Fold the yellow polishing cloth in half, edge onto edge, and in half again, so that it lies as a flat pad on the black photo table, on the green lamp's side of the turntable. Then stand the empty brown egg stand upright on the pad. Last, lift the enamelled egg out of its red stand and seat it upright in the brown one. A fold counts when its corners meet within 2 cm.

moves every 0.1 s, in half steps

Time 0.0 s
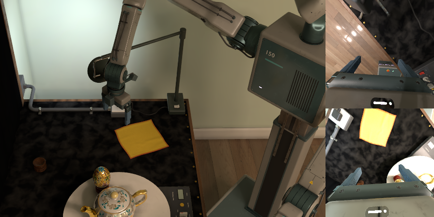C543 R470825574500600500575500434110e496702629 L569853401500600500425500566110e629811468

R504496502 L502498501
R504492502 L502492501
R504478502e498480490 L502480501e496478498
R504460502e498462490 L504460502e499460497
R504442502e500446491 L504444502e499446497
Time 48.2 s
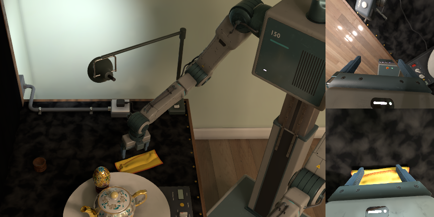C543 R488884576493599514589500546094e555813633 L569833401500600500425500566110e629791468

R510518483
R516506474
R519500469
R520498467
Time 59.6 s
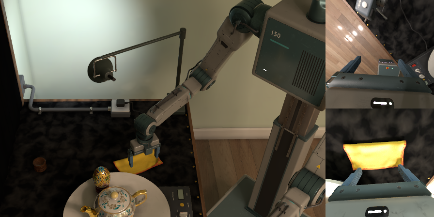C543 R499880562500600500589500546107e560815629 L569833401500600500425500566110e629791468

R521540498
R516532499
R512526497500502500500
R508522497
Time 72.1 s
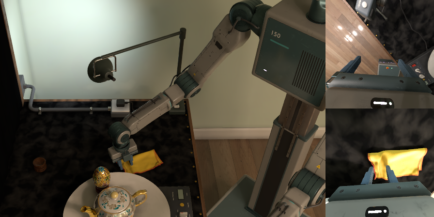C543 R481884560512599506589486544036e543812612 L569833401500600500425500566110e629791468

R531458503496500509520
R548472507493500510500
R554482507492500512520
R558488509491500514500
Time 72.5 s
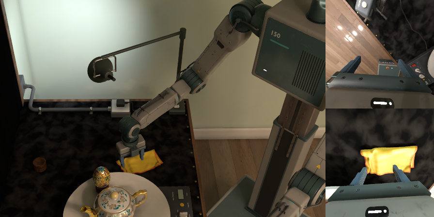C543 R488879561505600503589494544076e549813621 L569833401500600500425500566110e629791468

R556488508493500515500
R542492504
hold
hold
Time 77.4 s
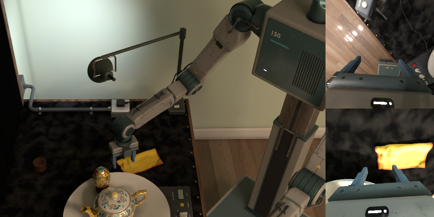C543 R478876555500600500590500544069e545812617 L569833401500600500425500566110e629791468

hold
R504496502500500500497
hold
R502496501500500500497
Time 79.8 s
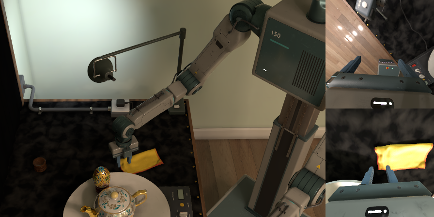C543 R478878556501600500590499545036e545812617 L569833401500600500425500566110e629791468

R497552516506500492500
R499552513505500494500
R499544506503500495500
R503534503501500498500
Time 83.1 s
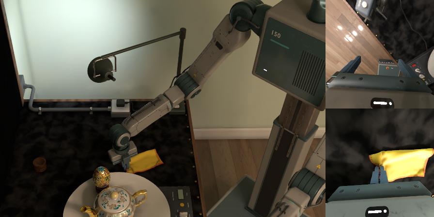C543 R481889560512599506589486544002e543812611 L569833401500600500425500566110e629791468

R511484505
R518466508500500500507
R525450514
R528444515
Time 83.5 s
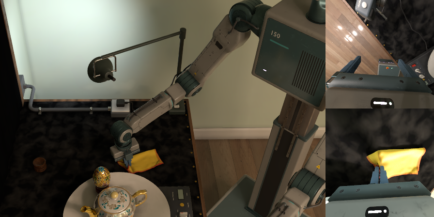C543 R483885561512599506589486544002e544812615 L569833401500600500425500566110e629791468

R537446519
R540452518
R531468514
hold
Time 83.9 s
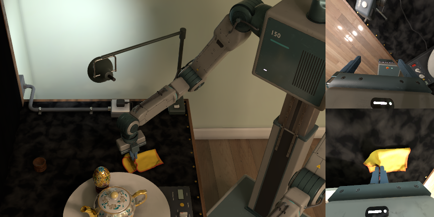C543 R489876564512599506589486544002e547812623 L569833401500600500425500566110e629791468

hold
hold
R491512496501500498500
R482524492503500495500
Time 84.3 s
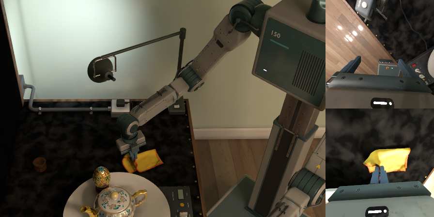C543 R488877564513599506588485544002e547812623 L569833401500600500425500566110e629791468

R475536486503500493500
R475536486505500494500
R481536489
R490532493
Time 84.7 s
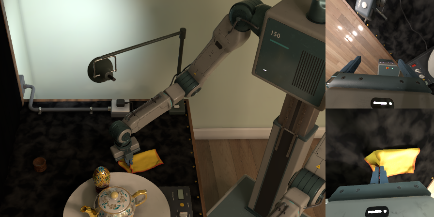C543 R484884561517598509588480544002e543812614 L569833401500600500425500566110e629791468

R496528498500500500500
R500524500
hold
R500506500
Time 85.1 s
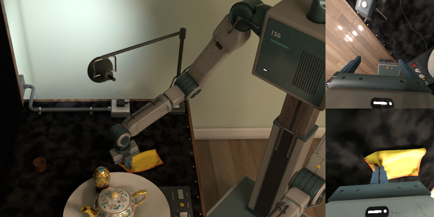C543 R484888561518598509588480544002e543812611 L569833401500600500425500566110e629791468

R495502497
R489502495
R484502492
R482502492
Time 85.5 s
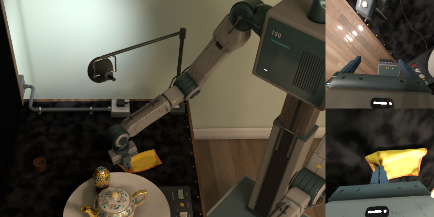C543 R482888560518598509588480544002e542811610 L569833401500600500425500566110e629791468

R480502491
R484502492
R487502494
hold
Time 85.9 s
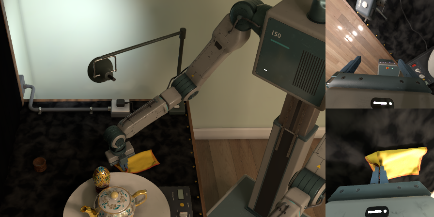C543 R479888559518598509588480544002e540811607 L569833401500600500425500566110e629791468

R498502499
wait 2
R502496501
R502492501500500500513
R502492501501500498500
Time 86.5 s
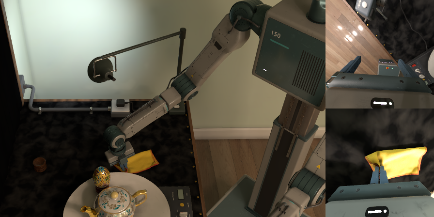C543 R479888559518598509588480544002e540811607 L569833401500600500425500566110e629791468

R504492502502500496531
R505492503503500493500
R509492504505500489522
R513490506506500487500
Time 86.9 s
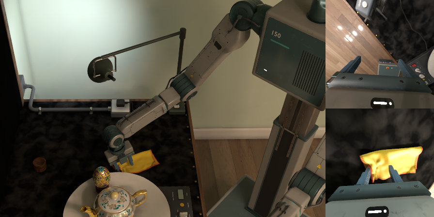C543 R480886559522597511587475543052e538810606 L569833401500600500425500566110e629791468

R516494509505500489518
R521494512503500495500
R523498513499500502500
R526500514496500509500
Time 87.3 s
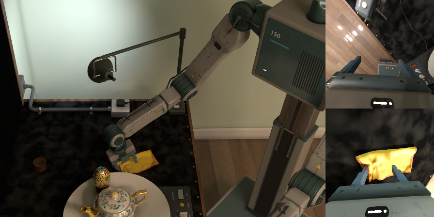C543 R482886560525596512586473543070e539810607 L569833401500600500425500566110e629791468

R526500514492500516500
R524500511491500520500
R518500508492500518500
hold
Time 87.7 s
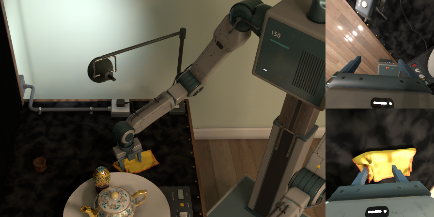C543 R486886563513599507588485544070e546813616 L569833401500600500425500566110e629791468

R506500501497500505500
R503498499
hold
hold
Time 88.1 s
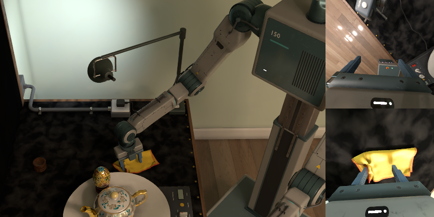C543 R486887562512599506589486544070e547813617 L569833401500600500425500566110e629791468

hold
R502502501497500507500
R502508501492500512500
R502514501490500517500
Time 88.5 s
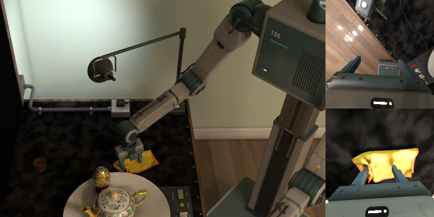C543 R486888562508600504589491545070e548813618 L569833401500600500425500566110e629791468

R502514501492500518500
R502508501493500515500
R502506501497500507506
hold
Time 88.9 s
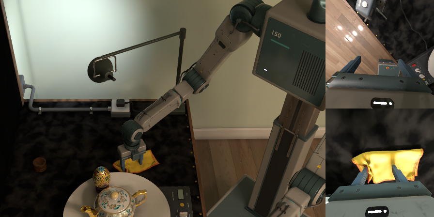C543 R486889562500600500589500545070e552814622 L569833401500600500425500566110e629791468

hold
hold
hold
hold
R502502501500500500505
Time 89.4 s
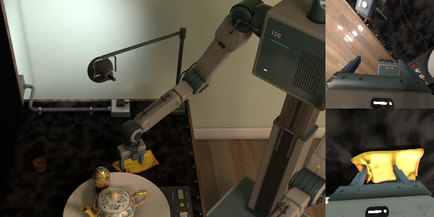C543 R486889562500600500589500545075e551814622 L569833401500600500425500566110e629791468

hold
R502502501500500500506
hold
R500502500500500500506
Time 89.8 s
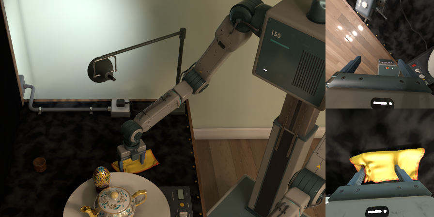C543 R486889562500600500589500545086e551814622 L569833401500600500425500566110e629791468

hold
R500502500500500500506
hold
R498502499500500500506
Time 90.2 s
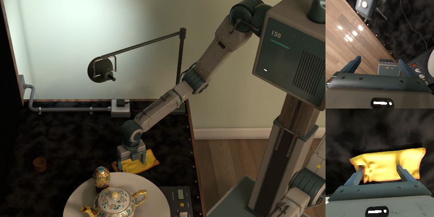C543 R486889562500600500589500545097e551814622 L569833401500600500425500566110e629791468

hold
hold
R498502499
R496502498
hold
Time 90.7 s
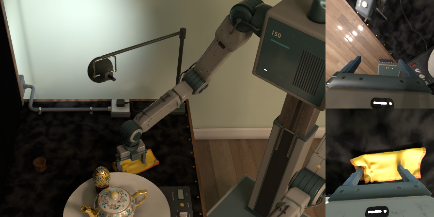C543 R485889562500600500589500545103e551814621 L569833401500600500425500566110e629791468

hold
hold
R499484502
R500466500500500500497
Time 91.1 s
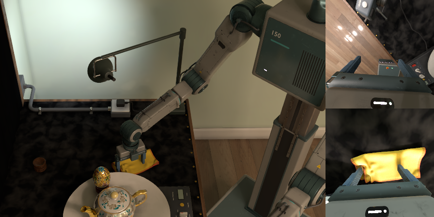C543 R485888562500600500589500545103e551814621 L569833401500600500425500566110e629791468

R502452496
R507446490
R510448483499500502497
R511454476499500502497
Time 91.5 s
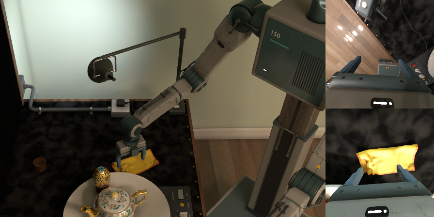C543 R486879560500600500589500545097e550813623 L569833401500600500425500566110e629791468

R509470480499500502497
R505484489500500500497
R503496497500500500497
R502498501500500500497
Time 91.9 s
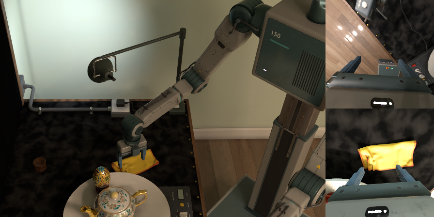C543 R486877558500600500589500545091e550814622 L569833401500600500425500566110e629791468

R502498501500500500497
R502496501500500500497
R502496501500500500497
R502496501500500500497
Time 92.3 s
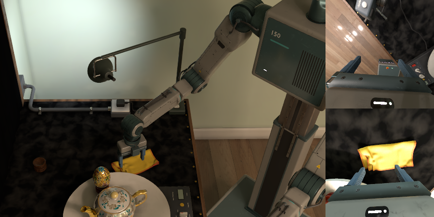C543 R486877558500600500589500545085e550814622 L569833401500600500425500566110e629791468

R503498499500500500497
R503498499500500500497
R502498501500500500497
R502496501500500500497
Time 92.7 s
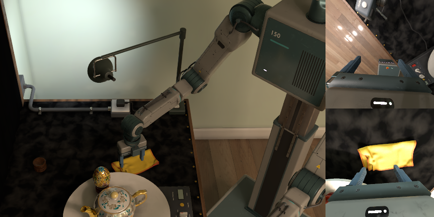C543 R486877558500600500589500545079e550814622 L569833401500600500425500566110e629791468

R502496501500500500497
R502496501500500500497
R502498501500500500497
R502498501500500500497
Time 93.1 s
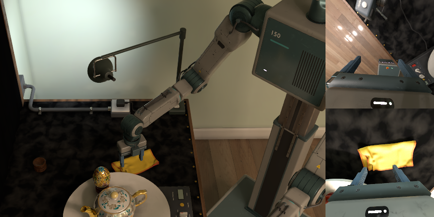C543 R486877558500600500589500545073e550814622 L569833401500600500425500566110e629791468

R502498501500500500497
R503512497500500500497
R504534495
R505550494
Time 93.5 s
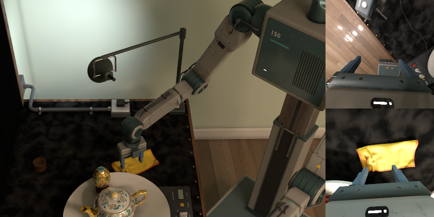C543 R487880557500600500589500545070e551814621 L569833401500600500425500566110e629791468

R503550497
R503542499
R504534500
R502522501
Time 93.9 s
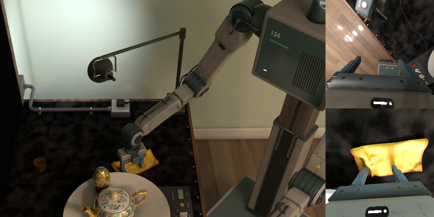C543 R487888557500600500589500545070e552815618 L569833401500600500425500566110e629791468

R502510501500500500504
hold
R502502501500500500507
R500502500
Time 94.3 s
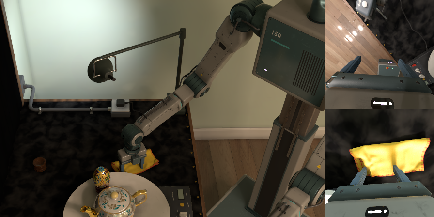C543 R487889557500600500589500545076e552815617 L569833401500600500425500566110e629791468

R499502502500500500504
R497502501
R497502501500500500504
R496502500
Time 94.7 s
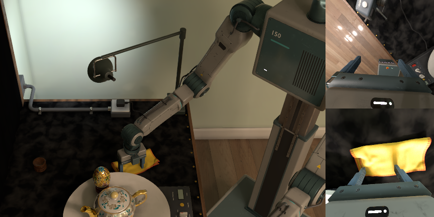C543 R486889557500600500589500545084e552815617 L569833401500600500425500566110e629791468

R496502500500500500504
R494502499
R494502499500500500503
hold
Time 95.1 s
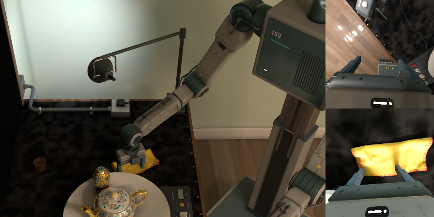C543 R486889556500600499589500545090e551815616 L569833401500600500425500566110e629791468

R496502500
R496502500
R494502499
hold
